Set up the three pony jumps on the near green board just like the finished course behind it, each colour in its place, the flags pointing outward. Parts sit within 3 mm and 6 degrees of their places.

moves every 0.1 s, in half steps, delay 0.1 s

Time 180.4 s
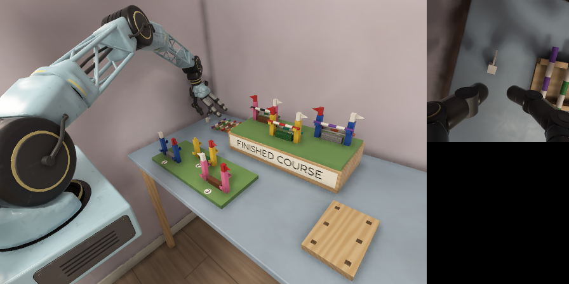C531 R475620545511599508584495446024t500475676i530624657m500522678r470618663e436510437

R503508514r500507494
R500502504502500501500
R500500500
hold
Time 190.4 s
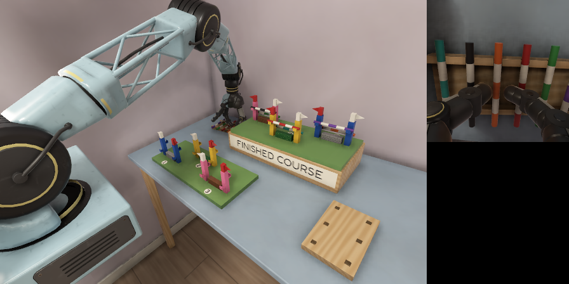C531 R514630513497600503422496563015t500480676i530619662m500518678r470625657e487505413

R501506498m500495500
Rt500502500m500496499
Rt500508497i500503497m500487495r500495504
Rt500513494i500499501m500479490r500493506
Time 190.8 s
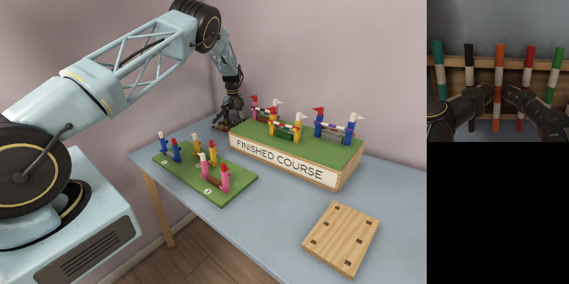C531 R514631513497600503422496563008t500483676i530619662m500514678r470625657e487505414

Ri500495504r500493506
Ri500494504m500482492r500492506
Rt500512495i500494505m500483492r500492506
R502498501i500494504r500492506
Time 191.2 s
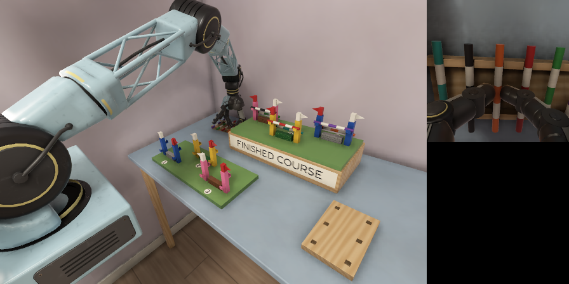C531 R514631513497600503422496563004t500485675i530613667m500512677r470616664e487505414

R500486500i500492505r500492505
R495474496m500483493r500492505
R475458478501508503500i500494503r500492505
R454450460501518503500i500495503r500492505
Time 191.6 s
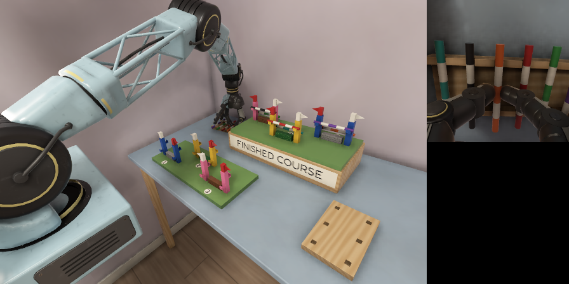C531 R513627512497600503423496563004t500485675i530605672m500512677r470606670e487500411

R438450447502536501500i500495502r500492504
R426456439503552503500t500511496i500495502r500495502
R421456435502562505500m500484493r500497501
R421454435505568504500i500496502r500496501
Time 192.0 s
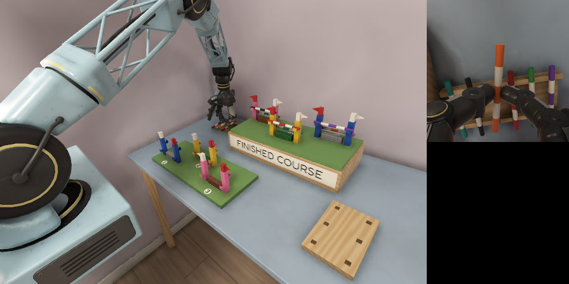C531 R499617500497600506446493584004t500485675i530598675m500512678r470598675e479476404

R420456434505570504500t500510496i500496502
R414456432503572503500
R417458431503572503500t500509496m500486494
R419460436504568502500
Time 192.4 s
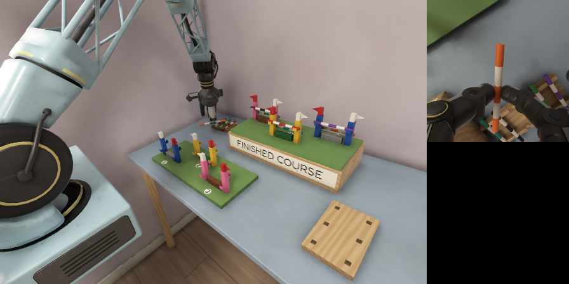C531 R481608486500599512497488599004t500485675i530595676m500512678r470594676e461455396

R424462439504566500500
R428464445503560499500
R433468449503554499500
R437470450503550499500e423460471
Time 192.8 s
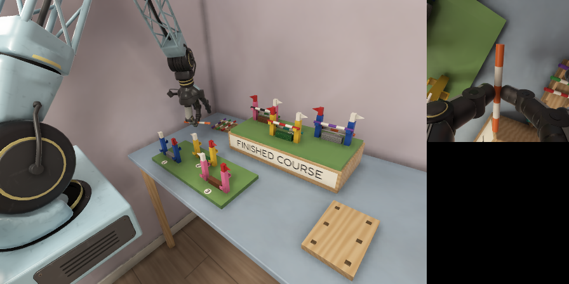C531 R465600473506599515543484589005t500485675i530594677m500512678r470594676e439442390

R433472449501546498500e443462462
R426474444501538498500e451464457
R420478439500528500500
R411484433498516499500
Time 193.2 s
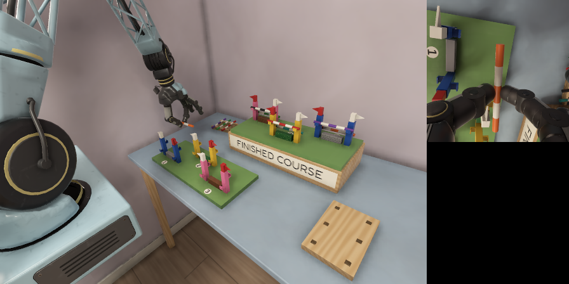C531 R451594461512598514569481570005t500485675i530594677m500512678r470594676e427433380

R410498430
R425526443
R447556462
R476586485
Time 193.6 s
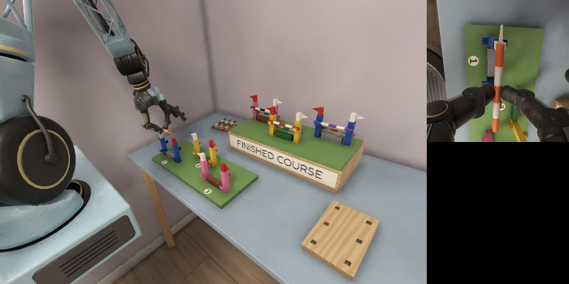C531 R433596447513598514572481567005t500485675i530594677m500512678r470594676e416432378

R497596503
R511586514
R513564515
R511540509
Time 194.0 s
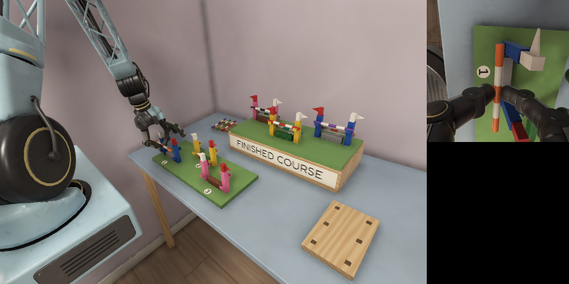C531 R433615448513598512572482568005t500485675i530594677m500512678r470594676e414442395

R507522505
hold
R500502500
hold
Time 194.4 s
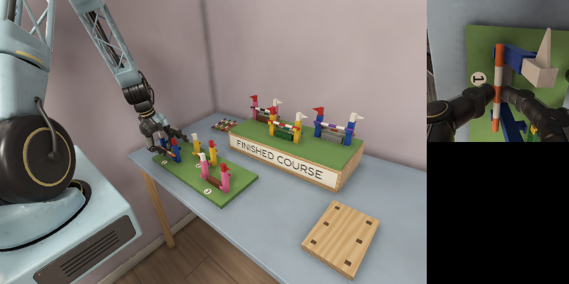C531 R434619449513598513572482568005t500485675i530594677m500512678r470594676e414445397

hold
hold
R502500501
R504502502
R505502502500502500500
